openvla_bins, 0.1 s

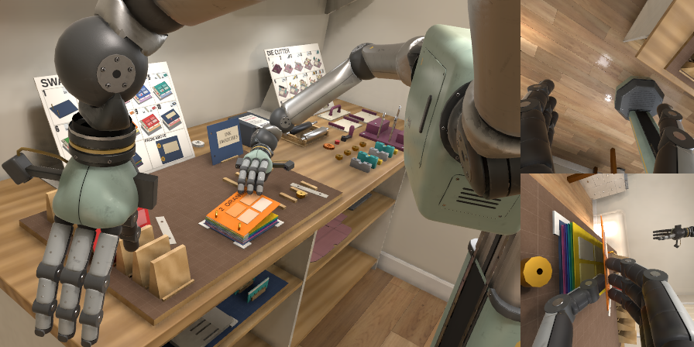R -24 46 1153, -15 59 -79, 0 -80 -60, 0, tips 0 -8 143, 23 7 146, 0 8 146, -23 7 146. L -170 112 507, -14 89 43, 16 -41 90, 126, tips 0 76 145, 23 -74 147, 0 -74 147, -23 -74 147. Base. Camera 610, 14 -89 -43

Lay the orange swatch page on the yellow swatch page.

128 129 129 135 128 128 9 128 126 128 128 130 128 128 129 128 128 130 128 128 128 128 128 128 128 255 128 128 128 128 128 128 128 128 128 128 128 128 128 128 128
